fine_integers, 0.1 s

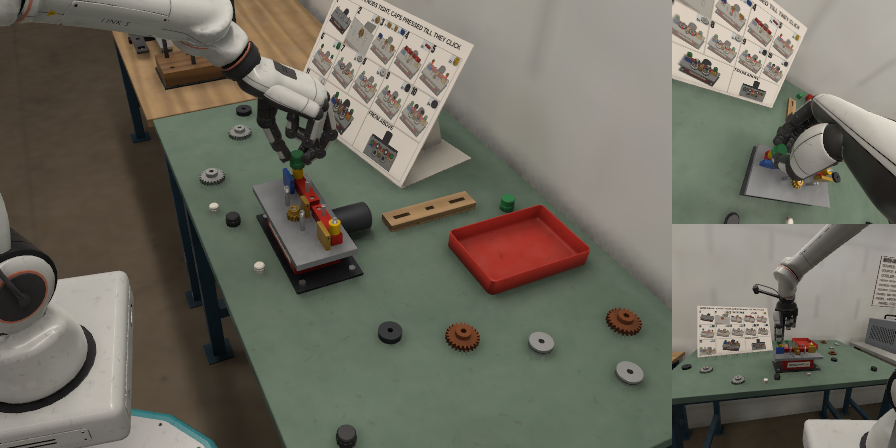R 500 260 143, 0 1 -100, 100 -4 0, 14, tips 22 48 176, 35 81 178, 9 85 178, -15 60 80, -31 60 72. Base. Camera 358 -676 755, 17 75 -64, 98 -22 0
49961,26038,14275,-22558,-21755,-163,1416,2238,4766,17597,3463,8123,17811,885,8499,17763,-1453,6011,7954,-3116,5977,7208,0,0,0

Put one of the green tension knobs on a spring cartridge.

49873,25837,14285,-24757,-19316,-42,20,2360,6889,16914,3165,6824,17299,790,7351,17311,-1484,6051,7933,-3014,5902,7255,-14,5,1
